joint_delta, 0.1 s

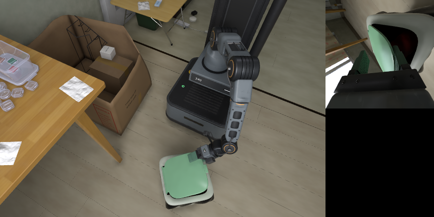R joints -28 66 90 -77 48 53, 564 111 375, 45 -59 -67, -46 50 -74, 60. Torso joints 130. Camera 966 129 1355, -50 -25 -83, -47 88 2

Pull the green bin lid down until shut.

R480555472455538577499
